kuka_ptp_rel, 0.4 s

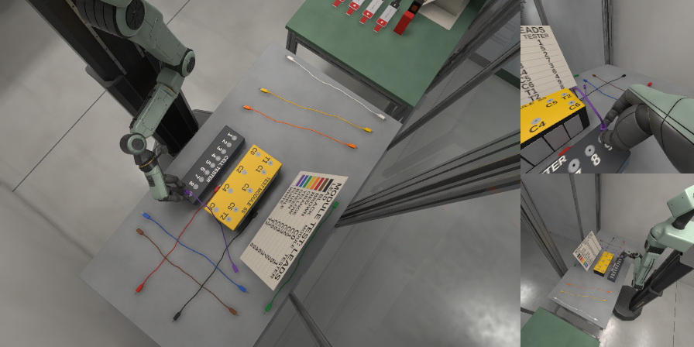R joints 73 -23 118 44 -69 -12, 340 -226 99, 50 34 -80, 57 -82 0, 0, tips 17 44 148, 23 70 150, 8 55 75, -14 52 66. Torso joints 803. Base. Camera 682 -191 1289, -14 17 -98, 76 65 0

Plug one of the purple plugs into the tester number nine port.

PTP_REL {A1 -4.46, A2 -1.04, A3 2.45, A4 -6.17, A5 2.47, A6 3.38}
